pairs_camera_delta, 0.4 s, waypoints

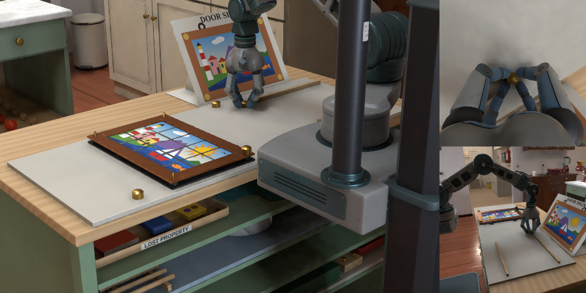R 71 -128 2038, 1 92 38, -64 -29 71, 23, tips 0 -21 158, 23 0 157, 0 22 157, -21 0 157. Base. Camera 1493, -2 -92 -38

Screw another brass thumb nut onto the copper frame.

position x=+0 y=-4 z=-1 rotation rx=+0.0 ry=+0.0 rz=+0.0 grip=-17 thumb thumb_x=+0 thumb_y=+7 thumb_z=-3 index index_x=-9 index_y=+0 index_z=-3 middle middle_x=+0 middle_y=-10 middle_z=-4 ring ring_x=+9 ring_y=+0 ring_z=-3 | base forward=+0 left=+0 turn_left=+0.0
